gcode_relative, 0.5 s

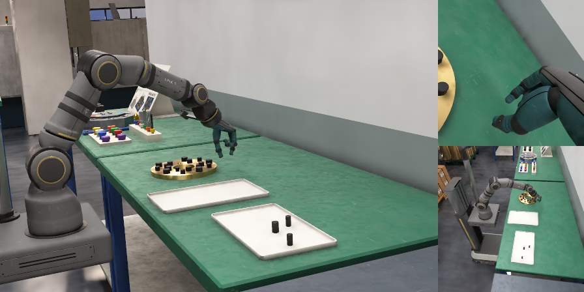R 588 151 72, 2 1 -100, 98 21 2, 14, tips 13 20 105, 12 58 106, 5 36 61. Base. Camera -62 -1412 441, 37 91 -20, 92 -38 -5

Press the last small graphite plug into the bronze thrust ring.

G91 G1 X-3.0 Y-126.6 Z6.6 A-0.3 B0.4 C-8.4 S14.1
